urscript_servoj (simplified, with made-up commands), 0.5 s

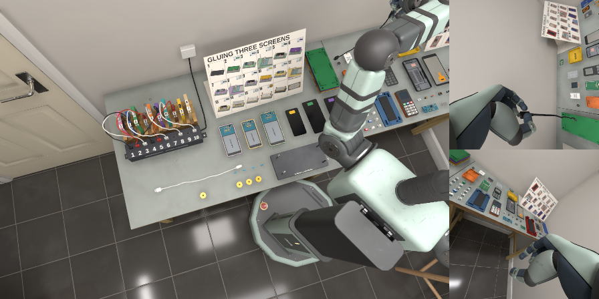R joints 154 26 -7 120 -9 -5 -47, 478 -250 230, -2 3 -100, 88 47 0, 11, tips 12 23 104, 13 56 105, 5 36 62, -8 34 55. L joints 170 21 13 96 57 -26 -24, 491 377 455, -9 19 -98, -90 -44 0, 1, tips 14 -28 90, 15 -48 91, 5 -36 57, -8 -35 50. Torso joints 777. Base. Camera -374 275 1253, 20 18 -96, 72 -69 2
right: servoj([2.6814, 0.4512, -0.1257, 2.1008, -0.1654, -0.0822, -0.8288])
right: rq_move(221)
right: set_thumb([0.012, 0.023, 0.104])
right: set_index([0.013, 0.056, 0.105])
right: set_middle([0.005, 0.036, 0.062])
right: set_ring([-0.008, 0.034, 0.055])
left: servoj([2.9668, 0.3721, 0.2340, 1.6836, 1.0013, -0.4526, -0.4216])
left: rq_move(251)
left: set_thumb([0.014, -0.028, 0.090])
left: set_index([0.015, -0.048, 0.091])
left: set_middle([0.005, -0.036, 0.057])
left: set_ring([-0.008, -0.035, 0.050])
set_torso([0.777])
set_base([0.000, 0.000, 0.0000])

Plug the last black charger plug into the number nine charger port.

right: servoj([2.7873, 0.5083, -0.2703, 2.1492, -0.1652, -0.0951, -0.9137])
right: rq_move(222)
right: set_middle([0.005, 0.036, 0.063])
left: servoj([2.9669, 0.4927, 0.4304, 1.7415, 1.1054, -0.3856, -0.5414])
left: rq_move(255)
left: set_thumb([0.014, -0.030, 0.089])
left: set_index([0.015, -0.046, 0.090])
set_base([0.000, 0.000, -0.0002])
